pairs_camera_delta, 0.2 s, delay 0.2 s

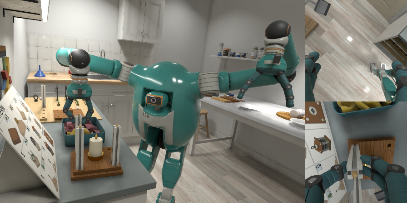R -286 71 802, -9 97 23, 93 0 37, 17, tips 0 -19 145, 12 15 147, -12 15 146. L 374 -10 688, -21 98 -5, -92 -18 36, 126, tips 0 75 145, 12 -74 147, -12 -74 147. Base. Camera 451, 10 -97 -23

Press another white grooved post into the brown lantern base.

R: position x=+0 y=-7 z=-2 rotation rx=-0.1 ry=+0.0 rz=+0.0 grip=+6 thumb thumb_x=+0 thumb_y=-4 thumb_z=+0 index index_x=+0 index_y=+4 index_z=+0 middle middle_x=+0 middle_y=+4 middle_z=+0 | L: position x=+0 y=+0 z=+0 | base forward=+0 left=+0 turn_left=+0.0
